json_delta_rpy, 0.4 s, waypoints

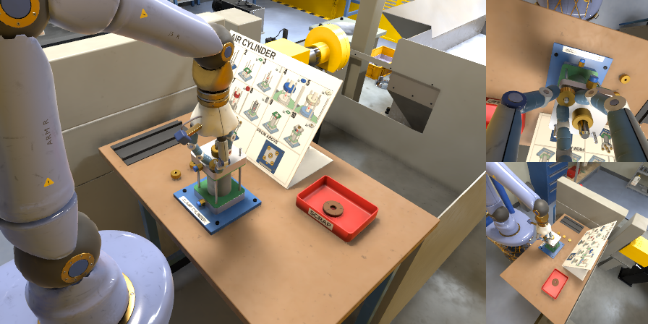R 395 31 162, 0 0 -100, 36 93 0, 20, tips 0 -19 146, 10 14 145, -18 3 145. Base. Camera 1 -407 646, 57 52 -64, 69 -72 3

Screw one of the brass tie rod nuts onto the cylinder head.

{"arm": {"position": {"x": 0.5, "y": 0.0, "z": 0.0}, "rotation": {"roll": 0.0, "pitch": 0.0, "yaw": 0.3}, "grip": 0.11, "thumb": {"thumb_x": 0.0, "thumb_y": 0.0, "thumb_z": -0.2}, "index": {"index_x": 2.1, "index_y": -2.6, "index_z": 0.4}, "middle": {"middle_x": 2.1, "middle_y": 1.4, "middle_z": -0.3}}, "base": {"forward": 0.1, "left": 0.0, "turn_left": 0.0}}
